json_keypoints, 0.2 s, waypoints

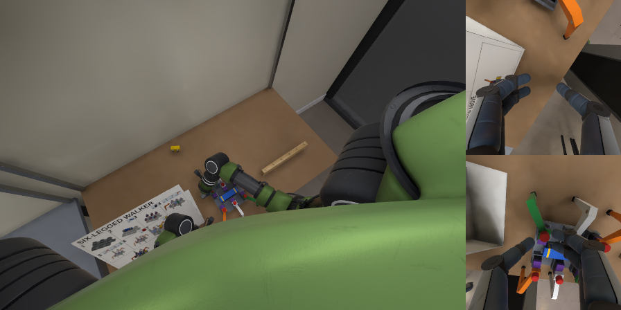R 296 21 108, 0 -1 -100, 53 -85 1, 26, tips 0 -22 146, 12 21 147, -12 21 147. L 105 105 116, 0 1 -100, -81 -59 -1, 40, tips 0 29 146, 12 -28 147, -12 -28 147. Base. Camera 85 -17 1006, 36 -12 -92, -32 -95 0
{"right": {"points": [295.4, 21.6, 228.2, 283.5, 40.7, 108.1, 307.9, 1.2, 108.4], "thumb": [0.0, -22.5, 145.6], "index": [11.5, 21.0, 146.6], "middle": [-11.5, 21.0, 146.8]}, "left": {"points": [104.8, 104.0, 235.8, 81.0, 87.1, 115.6, 129.6, 122.6, 116.1], "thumb": [0.0, 29.2, 145.7], "index": [11.5, -28.3, 147.0], "middle": [-11.5, -27.8, 146.9]}, "base": [0.0, 0.0, 0.000]}

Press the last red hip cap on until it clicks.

{"right": {"points": [295.4, 20.3, 220.7, 284.2, 39.4, 100.7, 307.5, 1.8, 100.7], "thumb": [0.0, -20.0, 145.1], "index": [11.5, 19.7, 146.1], "middle": [-11.5, 19.0, 146.3]}, "left": {"points": [104.9, 104.0, 235.8, 81.1, 87.1, 115.6, 129.7, 122.6, 116.0], "thumb": [0.0, 29.6, 145.7], "index": [11.5, -28.5, 146.9], "middle": [-11.5, -27.9, 146.8]}, "base": [0.1, 0.1, 0.000]}
